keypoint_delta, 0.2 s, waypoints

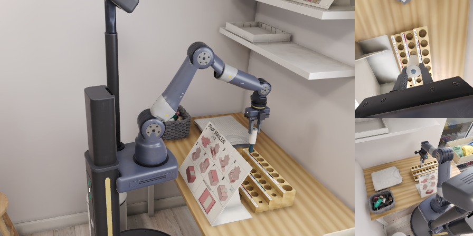R 403 779 1500, 0 100 1, 92 0 40, 32. Base. Camera 1034, 2 44 90, 100 -4 0

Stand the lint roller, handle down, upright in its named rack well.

R504504478504499502498499492 B500500500
